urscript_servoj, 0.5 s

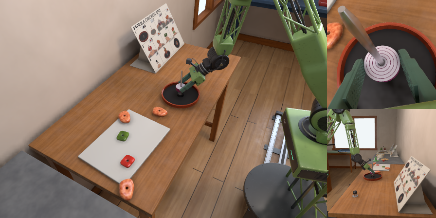R joints 19 32 139 142 38 6, 720 -126 64, 69 17 -71, 26 -97 1, 55. Torso joints 605. Base. Camera 599 825 815, 16 -71 -69, -98 -21 -1
servoj([0.3274, 0.5658, 2.4302, 2.4729, 0.6690, 0.1083])
rq_move(120)
set_torso([0.605])
set_base([0.000, 0.000, 0.0000])

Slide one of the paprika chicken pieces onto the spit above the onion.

servoj([0.3277, 0.5738, 2.4316, 2.4799, 0.6767, 0.0992])
rq_move(88)
set_base([0.000, 0.000, 0.0001])
